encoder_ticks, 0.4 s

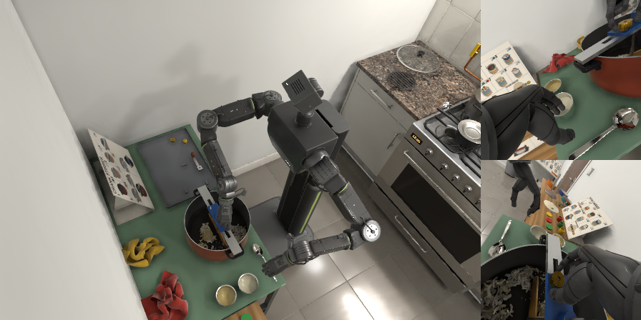R joints 88 12 -106 98 61 -43 42, 459 125 176, 0 0 -100, 52 86 0, 19, tips 10 18 105, 16 61 105, 5 37 59, -8 34 53, -18 34 47. L joints -35 50 24 125 58 -56 16, 371 357 123, 0 -24 -97, -100 0 0, 35, tips 13 -15 105, 18 -63 105, 3 -63 105, -10 -64 102, -24 -66 92. Torso joints 817. Base. Camera 820 720 1620, -33 -49 -81, -88 48 6
3046,2179,840,3160,2739,1562,2526,19,10,18,105,16,61,105,5,37,59,-8,34,53,-18,34,47,1649,2613,2321,3469,2703,1414,2232,35,13,-15,105,18,-63,105,3,-63,105,-10,-64,102,-24,-66,92,817,0,0,2048

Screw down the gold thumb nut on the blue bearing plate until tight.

3046,2179,840,3160,2739,1562,2526,1,1,31,104,25,47,103,5,37,59,-8,34,53,-17,34,46,1649,2613,2321,3469,2703,1413,2232,36,13,-15,104,18,-62,105,3,-63,105,-10,-63,102,-24,-66,92,817,0,0,2048
